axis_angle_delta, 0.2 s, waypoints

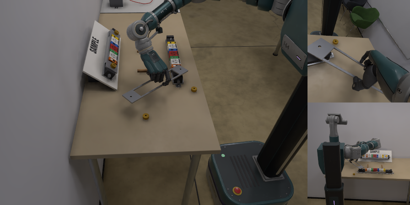R 528 -142 75, 0 0 -100, -59 81 0, 33, tips 16 14 111, 15 79 112, 7 45 63, -10 43 57, -22 42 52. Base. Camera 670 647 744, -11 -70 -70, -99 14 2

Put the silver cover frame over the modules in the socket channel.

position: -1.9 -4.4 -0.1; rotation: -0.09 0.08 0.99 8.5; gripper: 1.7; thumb: 0.1 1.8 -0.4; index: 0.2 -1.8 -0.5; middle: 0.0 0.0 0.0; ring: 0.0 0.0 0.1; little: 0.0 0.0 0.0
base: 0.0 0.0 0.0
